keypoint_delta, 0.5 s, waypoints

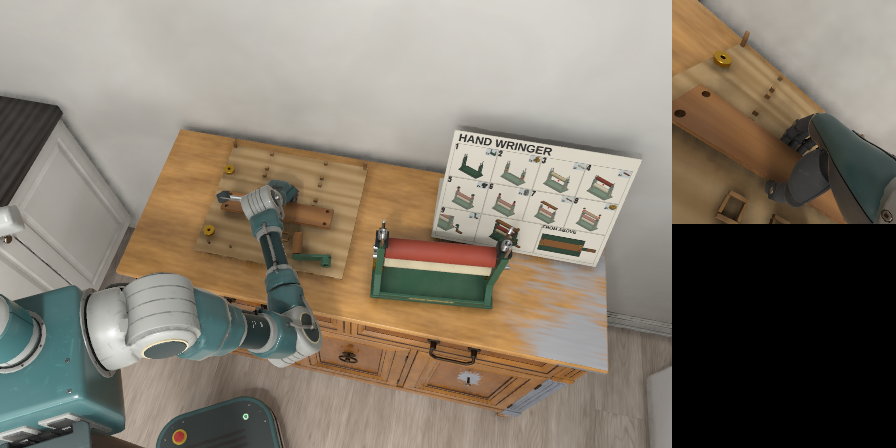R -180 1223 724, 1 100 -1, 20 0 98, 52, tips 15 14 124, 21 80 125, 4 81 125, -13 80 122, -28 78 109. Base. Camera 1256, -2 88 48, 100 2 0

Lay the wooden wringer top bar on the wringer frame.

R501492500503499516497499485t502526495i500485498m500491499r500496499l500498500 B500500500
